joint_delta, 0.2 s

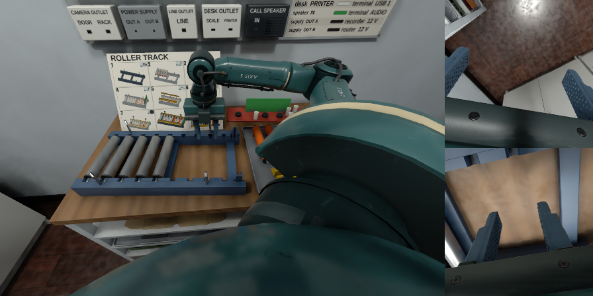R joints 74 75 -69 118 -92 96 89, 384 -340 103, 1 0 -100, -74 -68 0, 43. L joints -25 131 31 98 126 -84 26, 433 341 257, 0 0 -100, 0 100 0, 110. Torso joints 325. Base. Head -50 45. Camera 82 -62 455, 46 -53 -71, -76 -65 0

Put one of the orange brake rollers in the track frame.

R476619509526523470406500 B500500500 E500500
